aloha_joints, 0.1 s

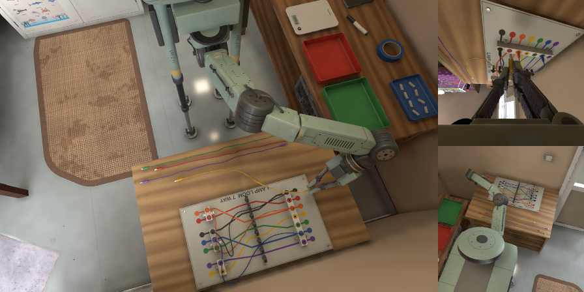R joints -1 114 -108 69 -88 112 -42, 782 206 147, 17 -60 -78, 97 25 3, 7. Torso joints 592. Base. Camera 851 -136 1038, -31 8 -95, 26 96 0
[-0.021, 1.983, -1.880, 1.209, -1.534, 1.954, -0.740, 0.06, 0.592, 0.000, 0.000, 0.000]

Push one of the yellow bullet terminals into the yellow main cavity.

[-0.069, 1.962, -1.995, 1.110, -1.661, 1.948, -0.893, 0.00, 0.592, 0.000, 0.000, 0.000]
